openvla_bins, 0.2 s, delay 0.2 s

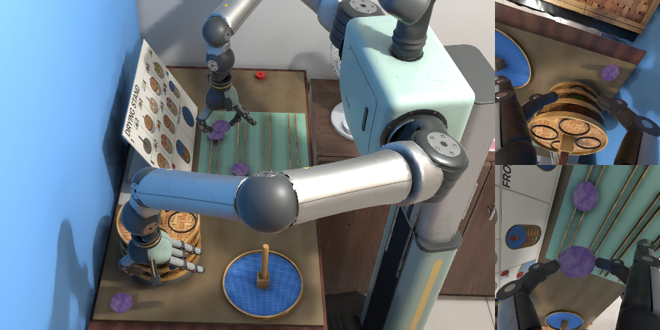R -75 -108 1803, -2 72 69, 89 -30 34, 51, tips 0 -36 133, 23 92 138, 0 33 135, -23 92 138. L -205 235 1414, 1 58 81, -98 15 -9, 57, tips 0 38 135, 23 -100 131, 0 -36 136, -23 -101 131. Camera 1332, 2 -71 -71

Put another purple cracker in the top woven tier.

113 143 92 127 130 128 73 128 128 128 128 128 128 128 128 128 128 128 128 106 144 147 112 160 167 114 128 128 128 128 128 128 128 128 128 128 128 128
